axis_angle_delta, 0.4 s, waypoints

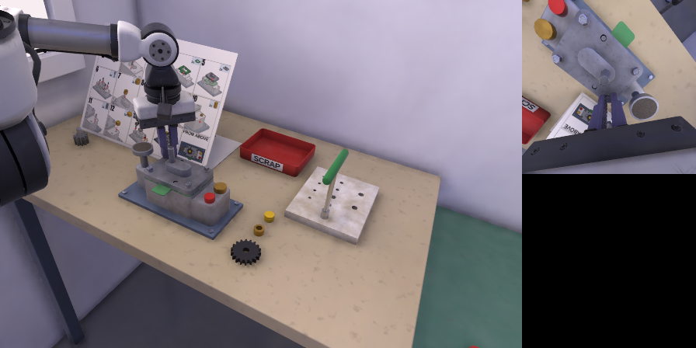R 622 118 100, 0 0 -100, -82 57 0, 9. Base. Camera 124 -336 517, 74 34 -58, 46 -88 7

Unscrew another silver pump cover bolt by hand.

position: 0.0 -0.1 0.2; rotation: 0.00 0.00 1.00 51.1; gripper: 0.6
base: 0.0 0.0 0.0
